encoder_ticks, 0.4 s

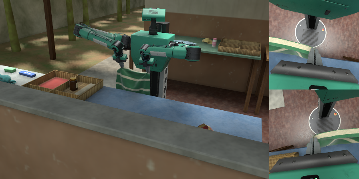R joints 117 48 -109 139 129 -80 81, 279 -175 190, -43 0 -90, -1 100 0, 3. L joints 105 28 -95 132 126 -78 99, 277 53 190, -42 -1 -91, -1 100 0, 3. Torso joints 551. Base. Camera 2099 734 903, -84 -36 -41, -41 91 2
3383,2592,804,3631,3510,1134,2972,3,3242,2363,968,3547,3477,1162,3178,3,551,0,0,2048

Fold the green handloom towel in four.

3383,2591,804,3631,3510,1133,2971,3,3242,2363,968,3547,3477,1162,3178,3,551,0,0,2048
